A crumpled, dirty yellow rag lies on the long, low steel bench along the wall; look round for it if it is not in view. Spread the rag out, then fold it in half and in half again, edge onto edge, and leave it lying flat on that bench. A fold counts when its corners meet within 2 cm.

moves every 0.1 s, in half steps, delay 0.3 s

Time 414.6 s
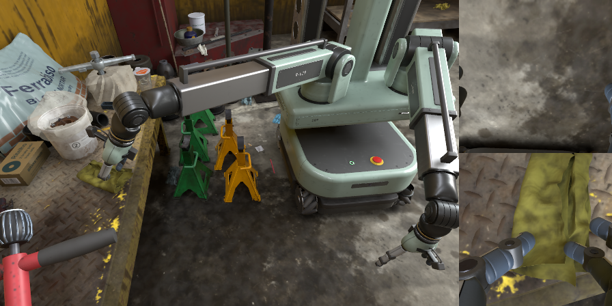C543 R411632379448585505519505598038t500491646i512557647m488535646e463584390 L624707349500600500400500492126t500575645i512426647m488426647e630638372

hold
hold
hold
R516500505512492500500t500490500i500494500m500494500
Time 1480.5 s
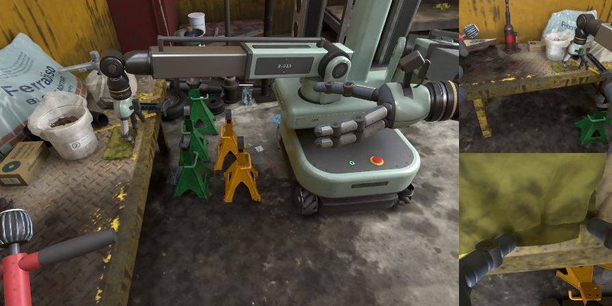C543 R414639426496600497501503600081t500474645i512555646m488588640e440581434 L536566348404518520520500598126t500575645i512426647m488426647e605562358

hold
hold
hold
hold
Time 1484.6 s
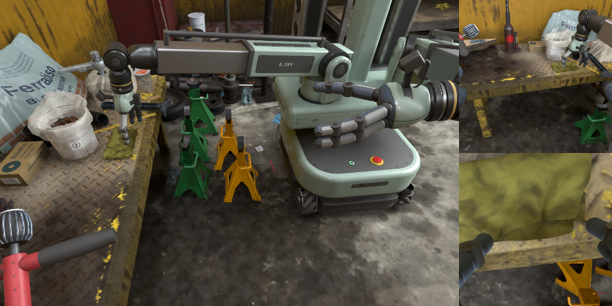C543 R413633426486599499501501600103t500443647i512559648m488568646e445577433 L536566348404518520520500598126t500575645i512426647m488426647e605562358

R492486493497500517500t500497499
R492486493497500517500
R492486493497502517500t500499500
R494486494496502519500
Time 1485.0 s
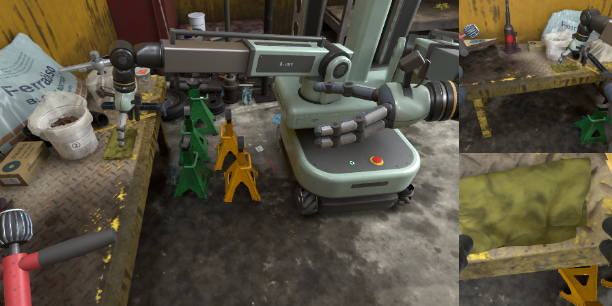C543 R412631425477597497501503600121t500431646i512569647m488569646e449576433 L536566348404518520520500598126t500575645i512426647m488426647e605562358

R495486493494502518500
R495486493495500516500
R493486491497500517500
R494486494497500517500
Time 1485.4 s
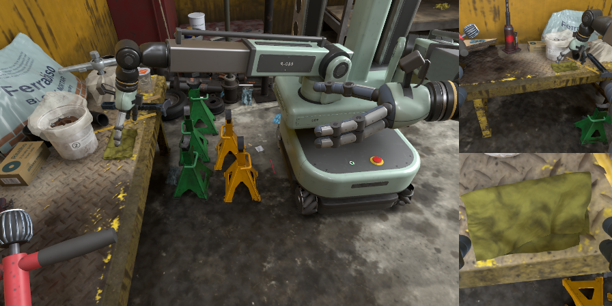C543 R410629423467594496502505600122t500430645i512569647m488569646e453576433 L536566348404518520520500598126t500575645i512426647m488426647e605562358

R496490495
hold
hold
hold
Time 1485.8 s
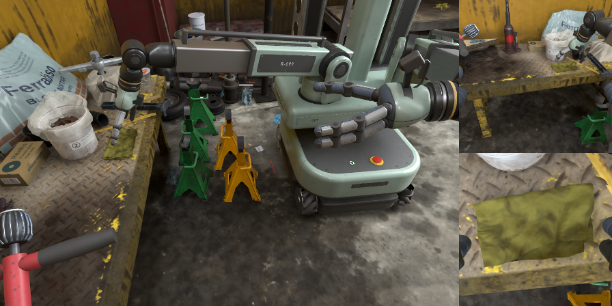C543 R409627422459591494501507600122t500430646i512569647m488569646e457577434 L536566348404518520520500598126t500575645i512426647m488426647e605562358

R502502497502500501500t500505500i500495500m500495500
R504508493504500500500
R507512492505498499500t500505500i500495500m500495500
R508514491505498499500t500503500i500495500m500495500
R508514491505498499500i500495500m500495500
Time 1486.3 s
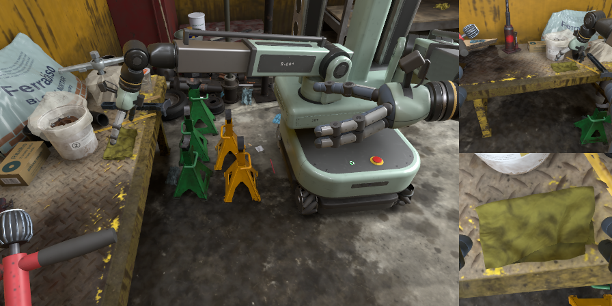C543 R408627422457590494501507600117t500432646i512566647m488567647e458577434 L536566348404518520520500598126t500575645i512426647m488426647e605562358

R506514490505498499500t500502500
R506514490505496499500t500503500
R506512490505496499500t500502500
R508512491505496499500t500504501i500495501m500495501
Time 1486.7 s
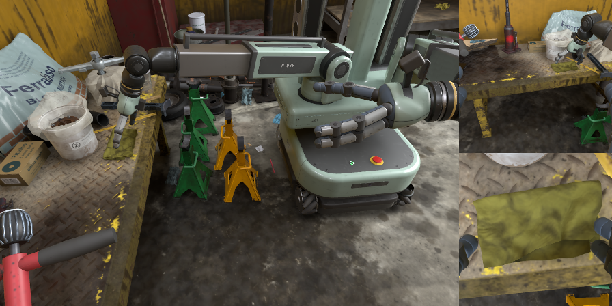C543 R409630420458591497500504600107t500436646i512560647m488560647e458579431 L536566348404518520520500598126t500575645i512426647m488426647e605562358

R507512492505498499500t500501500i500499500m500499500
Rt500504500i500496500m500496500
R502504497503500499500t500500499i500502499m500502499
Ri500502500m500502500
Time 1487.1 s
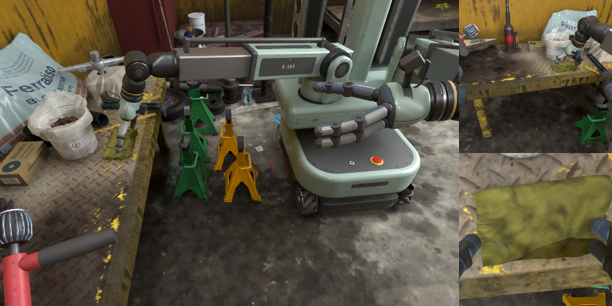C543 R410633419459591498498501600101t500440646i512557647m488558647e459581429 L536566348404518520520500598126t500575645i512426647m488426647e605562358

hold
hold
hold
R502504504495500501500
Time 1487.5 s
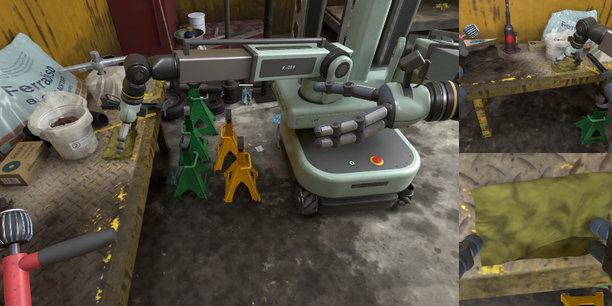C543 R411634418460591500498499600101t500440645i512559647m488559647e459582427 L536566348404518520520500598126t500575645i512426647m488426647e605562358

R502510504490500501500
R501512505488502500500
R501508503490500501500
R502506501492500502500
R502504501493500500500
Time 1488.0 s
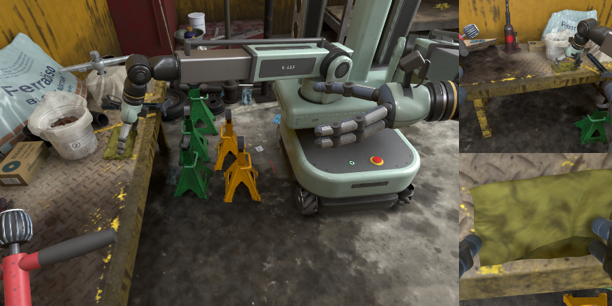C543 R411635418459591497498502600102t500440645i512559647m488559647e459583429 L536566348404518520520500598126t500575645i512426647m488426647e605562358

R500504500497500501500
R500502500504500500500
R501504498509500501500
R501504498510500499500
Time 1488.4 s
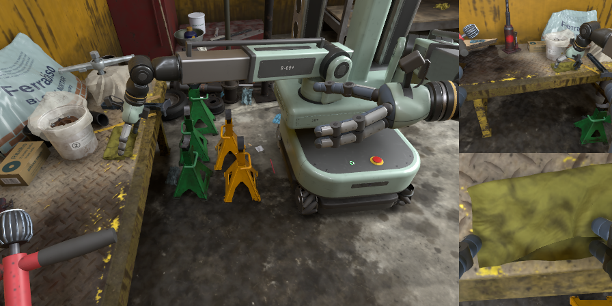C543 R411637419459591493498507600102t500440645i512559647m488559647e459585431 L536566348404518520520500598126t500575645i512426647m488426647e605562358

R501504498510500499500
R501506498510500499500
R501506498512500500500
R501506498510500499500
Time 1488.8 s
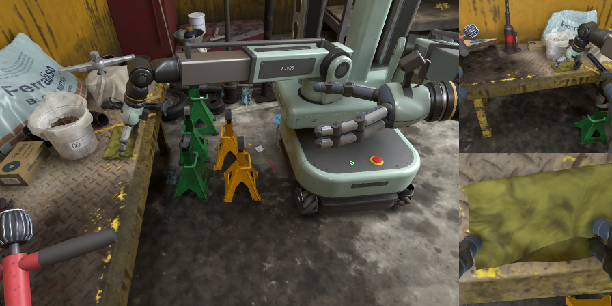C543 R411638419459591497498503600102t500440645i512559647m488559647e459585430 L536566348404518520520500598126t500575645i512426647m488426647e605562358

R501504498507500500500
hold
hold
hold
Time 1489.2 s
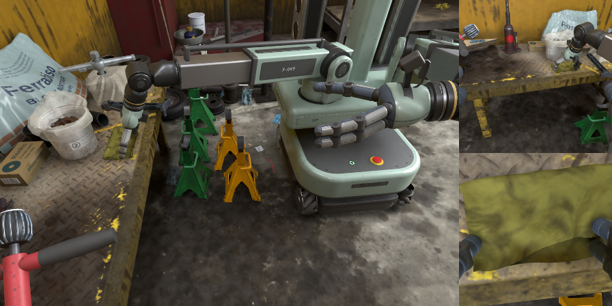C543 R411639418460591503498496600102t500440645i512559647m488559647e459586426 L536566348404518520520500598126t500575645i512426647m488426647e605562358

Rm500506500
hold
Rm500506500
Rm500506500
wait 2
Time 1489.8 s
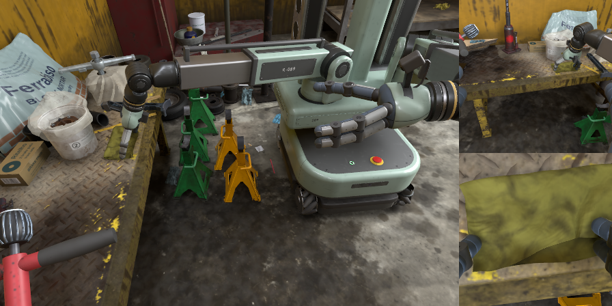C543 R411639418460591503498496600104t500440645i512559647m488564647e459586426 L536566348404518520520500598126t500575645i512426647m488426647e605562358

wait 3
R500496500
R500490500
R500482500
R502476501
R501468503
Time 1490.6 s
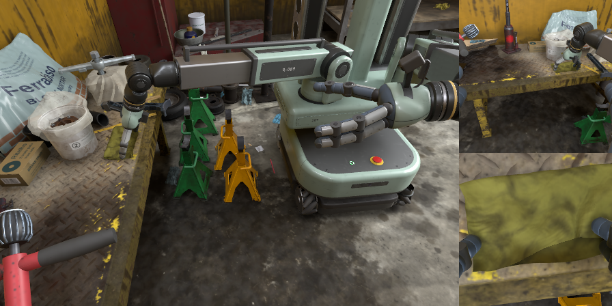C543 R411639418460591503498496600107t500440645i512559647m488569647e459586426 L536566348404518520520500598126t500575645i512426647m488426647e605562358

R500464507
R496462511493502500500
R492462518486504504500
R490462522481504505500
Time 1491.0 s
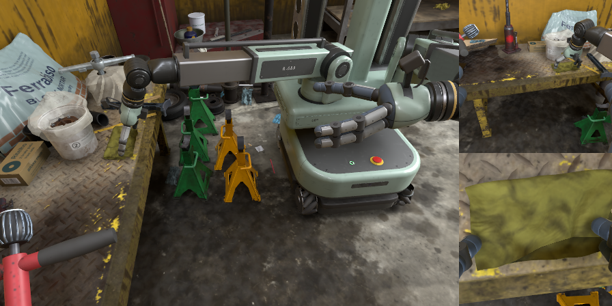C543 R411635419460591504498495600107t500440645i512559647m488569647e459583426 L536566348404518520520500598126t500575645i512426647m488426647e605562358

R489462523478504506500
R493474517
R497484510
hold
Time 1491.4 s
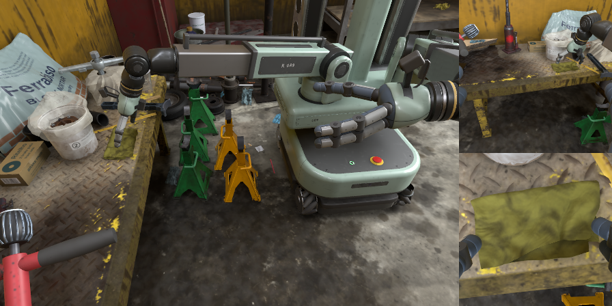C543 R409629422458591497500503600107t500440645i512559647m488569647e458579430 L536566348404518520520500598126t500575645i512426647m488426647e605562358

hold
hold
R498500496502492504500t500492501i500509500m500499500
R495502493504484505500t500490501i500510500
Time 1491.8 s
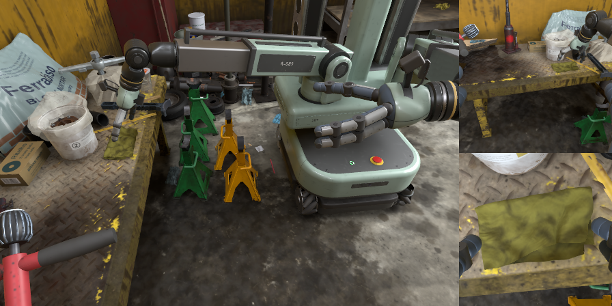C543 R408627423457590493501508600107t500440645i512559647m488569647e458577435 L536566348404518520520500598126t500575645i512426647m488426647e605562358

R493506489506478506500t500491500
R494506487508474507500m500501500
R494506487508474507500m500501500
R493504489508474507500
R493504489508474507500
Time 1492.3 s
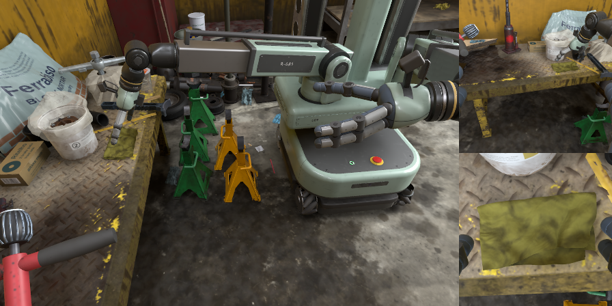C543 R408627422456589492494506600120t500431646i512568647m488568647e458578435 L536566348404518520520500598126t500575645i512426647m488426647e605562358

R493504489507474509500
R493504489507474509500
R494506490507474509500
R493504489508474507500
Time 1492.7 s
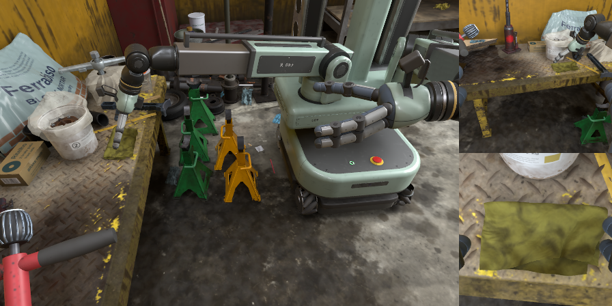C543 R406629420454588489478501598123t500429645i512569647m488569647e458579434 L536566348404518520520500598126t500575645i512426647m488426647e605562358

R493504489508474507500
R493504489508474507500
R493506489507472509500
R493506489507474509500
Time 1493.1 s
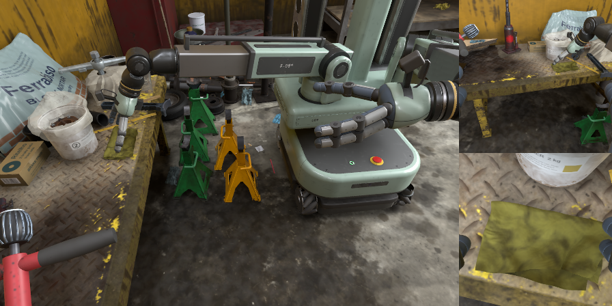C543 R405630418452586485464496593123t500429645i512569647m488569647e458581435 L536566348404518520520500598126t500575645i512426647m488426647e605562358

R494504490508474507500
R495502493506482506500
hold
hold
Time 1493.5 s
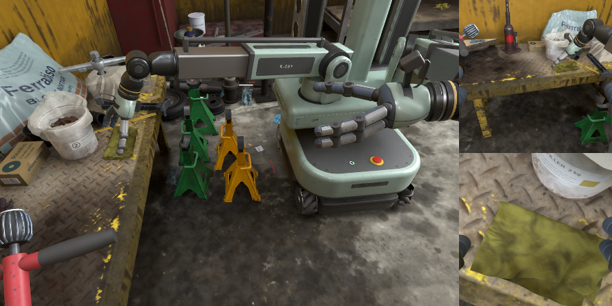C543 R403631416451585481450490586123t500429645i512569647m488569647e457583435 L536566348404518520520500598126t500575645i512426647m488426647e605562358

hold
hold
Rm500496500
hold
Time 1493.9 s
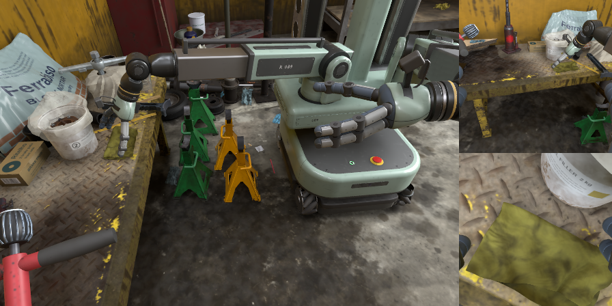C543 R403632415450584480444487582122t500429645i512569647m488567647e457584435 L536566348404518520520500598126t500575645i512426647m488426647e605562358

Rm500496500
Rm500495500
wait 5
R503504499502500501500
R503512499505500503500
R502518497507500504500
R501518498507500504500
R502512501
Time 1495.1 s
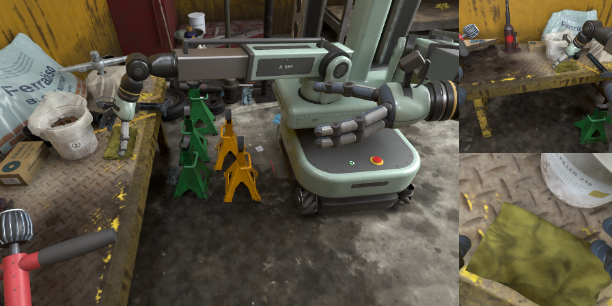C543 R403633415450584480444486582119t500429645i512569647m488561647e457584435 L536566348404518520520500598126t500575645i512426647m488426647e605562358

R501506505
R502500508
R500498512
R501498510498500499500
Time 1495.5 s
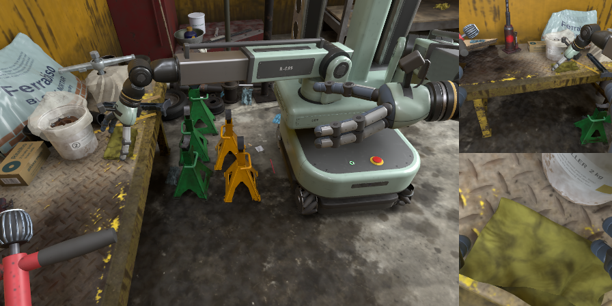C543 R403636415449584483444482581119t500429645i512569647m488561647e458587433 L536566348404518520520500598126t500575645i512426647m488426647e605562358

R501498510
R502500508
R502502504
R502504501
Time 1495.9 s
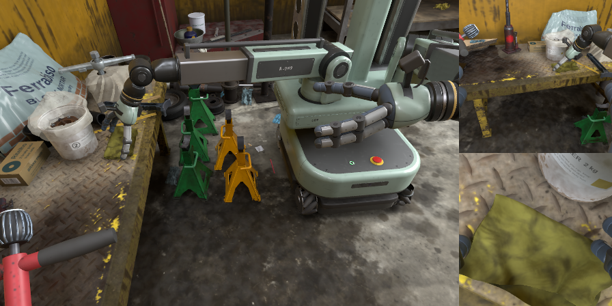C543 R403636417449584483444483581119t500429645i512569647m488561647e458587435 L536566348404518520520500598126t500575645i512426647m488426647e605562358

R500506500
R500506500498500499500
R499508502495500497500
R499510502493500496500
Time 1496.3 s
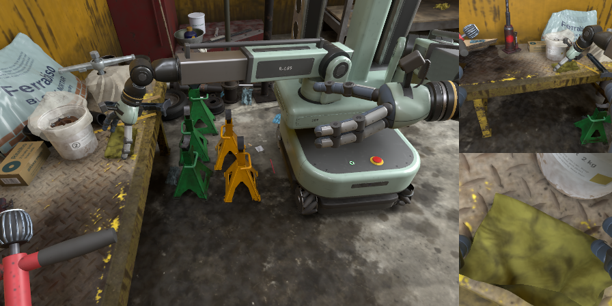C543 R403636417449584482444483581119t500429646i512569647m488561647e458588436 L536566348404518520520500598126t500575645i512426647m488426647e605562358

R499510502491500495500
R499510502491500495500
R500510500493500496500
R500508500495500497500
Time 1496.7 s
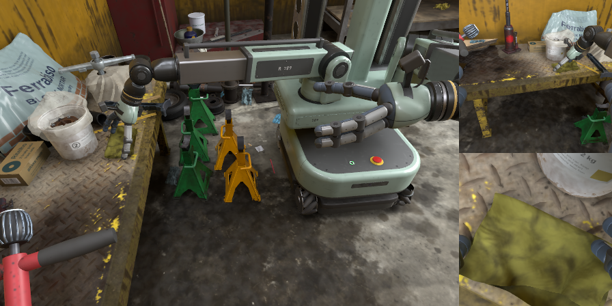C543 R403637418451585479444488582119t500429645i512569647m488561647e457588437 L536566348404518520520500598126t500575645i512426647m488426647e605562358

hold
hold
hold
hold
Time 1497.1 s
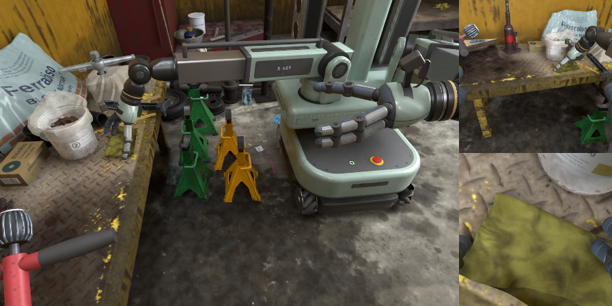C543 R403638418453585475443493582119t500429645i512569647m488562647e455589440 L536566348404518520520500598126t500575645i512426647m488426647e605562358

Rm500505500
hold
Rm500505500
Rm500505500
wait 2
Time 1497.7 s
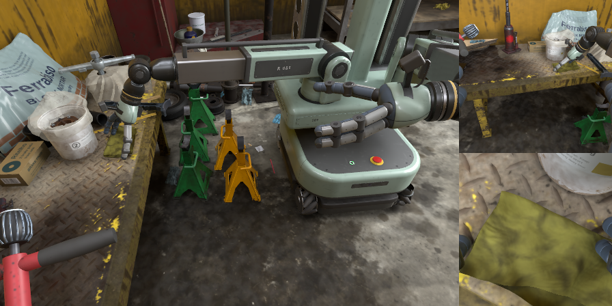C543 R403639418453585474443494582121t500429645i512569647m488566647e455589440 L536566348404518520520500598126t500575645i512426647m488426647e605562358

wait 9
R501498498
R501492498
R503484499
R504476500
R508466502
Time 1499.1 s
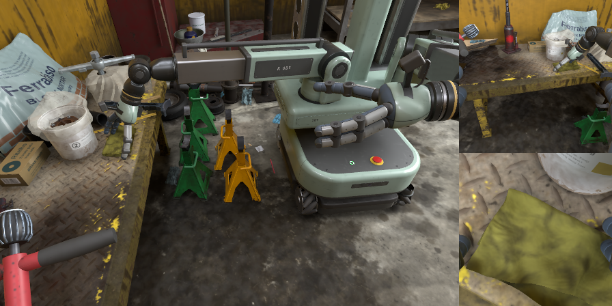C543 R403639418454585474443494582123t500429645i512569647m488571647e455589440 L536566348404518520520500598126t500575645i512426647m488426647e605562358

R511462504500502500500
R512466507499512497500
R511476509497522494500
R508482510495530493500
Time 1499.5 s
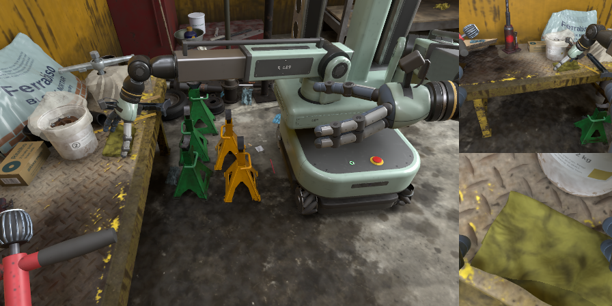C543 R403636418453585475443493582123t500429645i512569647m488571647e456587440 L536566348404518520520500598126t500575645i512426647m488426647e605562358

R508486510493534491500
R508486510493536491500
R508486510495536493500
R510486511495536493500
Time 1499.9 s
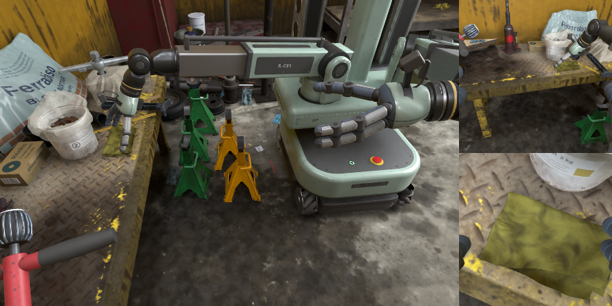C543 R405631419453586478452496588123t500429645i512569647m488571647e457583439 L536566348404518520520500598126t500575645i512426647m488426647e605562358

R511486509493534491500
R508486510493534491500
R508486510493534491500
R508486510495536493500
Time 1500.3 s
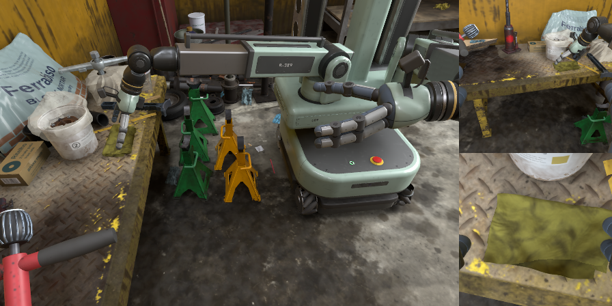C543 R406630421454587485471501596123t500429645i512569647m488571647e458581437 L536566348404518520520500598126t500575645i512426647m488426647e605562358

R508486510495534493500
R506490506497524494500
hold
hold
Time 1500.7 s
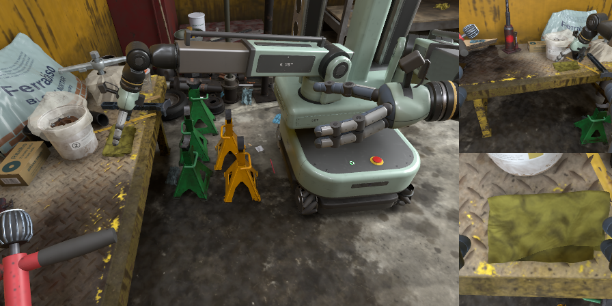C543 R407628423456589490491506599123t500429645i512569647m488571647e458578436 L536566348404518520520500598126t500575645i512426647m488426647e605562358

R502496501
hold
hold
R506500501509496493500
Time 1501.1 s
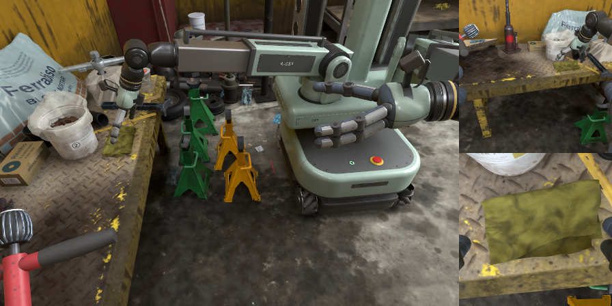C543 R408627424457590494502508600123t500429645i512569647m488571647e458577435 L536566348404518520520500598126t500575645i512426647m488426647e605562358

R513506501518492485500
R518508501526490480500
R520510502528490477500
R520510505529488478500
R519512504528490477500
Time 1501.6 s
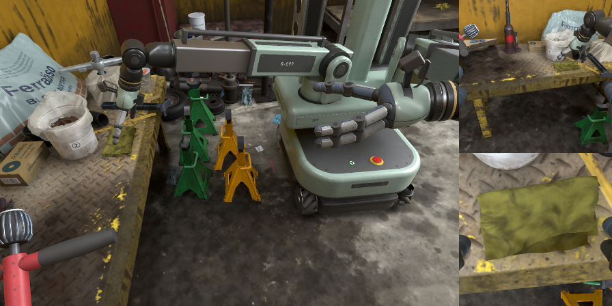C543 R409628424462592498499502600123t500429645i512569647m488571647e457576434 L536566348404518520520500598126t500575645i512426647m488426647e605562358

R513516501521492484500
R507518500
R504518500
R502516501
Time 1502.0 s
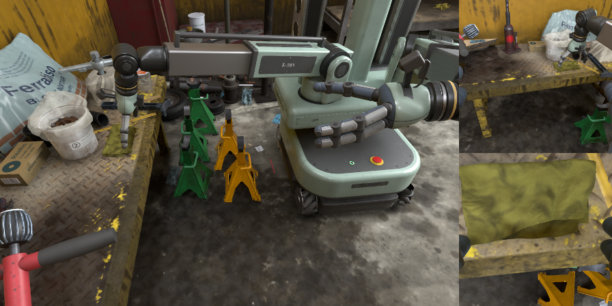C543 R413630425474596511492486599123t500429645i512569647m488571647e453576428 L536566348404518520520500598126t500575645i512426647m488426647e605562358

R500512500
R500508500
R501506498
R499506497
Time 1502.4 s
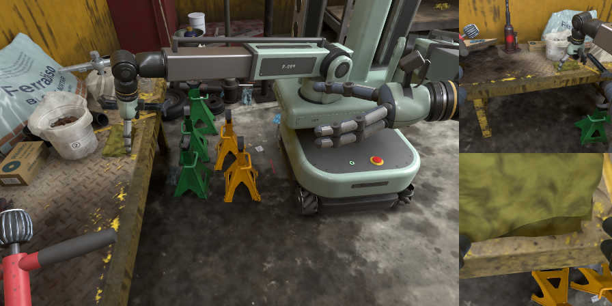C543 R413634425476596514490483598123t500429645i512569647m488571647e451579425 L536566348404518520520500598126t500575645i512426647m488426647e605562358

R499506497
R499506497
R499506497
R499506497
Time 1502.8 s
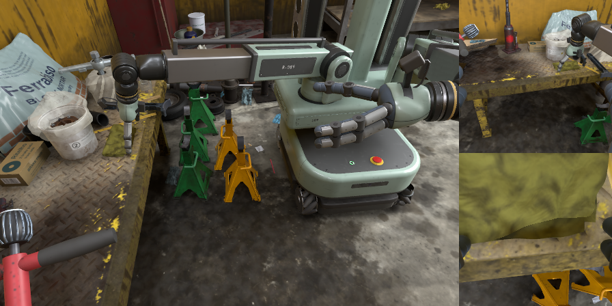C543 R413635425476596514491483598123t500429645i512569647m488571647e451580425 L536566348404518520520500598126t500575645i512426647m488426647e605562358

hold
hold
R500500500
R502496501
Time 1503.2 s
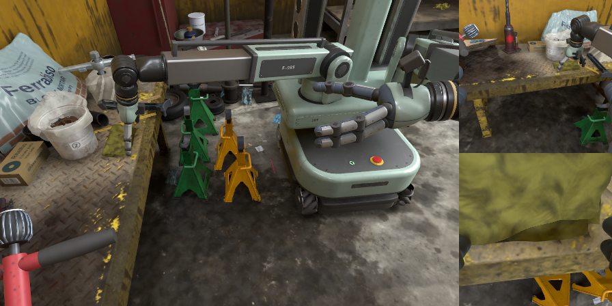C543 R413636424476596514491484598123t500429645i512569647m488571647e451582425 L536566348404518520520500598126t500575645i512426647m488426647e605562358

R502492501
R500488500
R500480500
R500474500
R502466501
R503462499
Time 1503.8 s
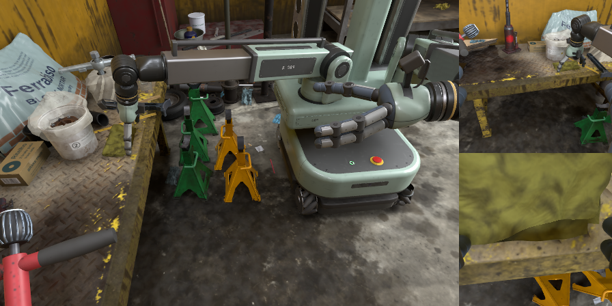C543 R413636424476596514491484598123t500429645i512569647m488571647e451581425 L536566348404518520520500598126t500575645i512426647m488426647e605562358

R503470499
hold
R500492500
R500496500
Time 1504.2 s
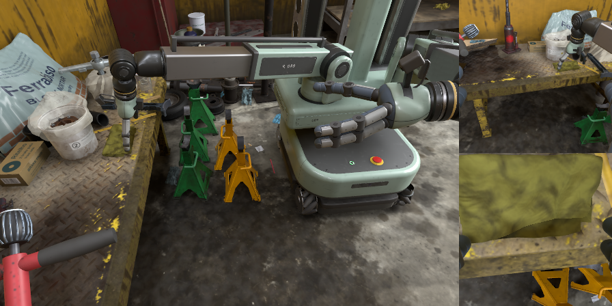C543 R413631424476596514491483598123t500429645i512569647m488571647e451577425 L536566348404518520520500598126t500575645i512426647m488426647e605562358

hold
hold
R500500507492504493500
R498504515487508486500
R497506521482510480500
